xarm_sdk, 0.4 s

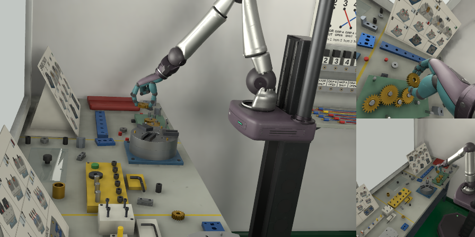R 476 -167 108, 0 0 -100, 93 -38 0, 39, tips 15 21 124, 23 75 125, 7 75 125, -11 42 56, -22 42 51. Base. Camera 830 1627 631, -26 -92 -30, -97 23 11
arm.set_servo_cartesian([475.9, -167.1, 108.4, -180.0, 0.1, 67.7])
arm.set_gripper_position(349)
arm.move_thumb(15.1, 20.6, 124.0)
arm.move_index(23.3, 75.1, 125.4)
arm.move_middle(6.6, 74.9, 124.8)
arm.move_ring(-10.5, 42.2, 56.1)
arm.move_little(-21.9, 41.9, 51.2)
base.move(0.0, 0.0, 0.0)

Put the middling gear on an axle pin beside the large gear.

arm.set_servo_cartesian([424.3, -214.5, 98.0, -179.8, 0.1, 68.1])
arm.set_gripper_position(219)
arm.move_thumb(16.2, 35.6, 120.8)
arm.move_index(22.5, 66.7, 124.2)
arm.move_middle(6.3, 68.0, 123.4)
arm.move_ring(-10.7, 42.4, 55.8)
arm.move_little(-21.2, 41.1, 51.7)
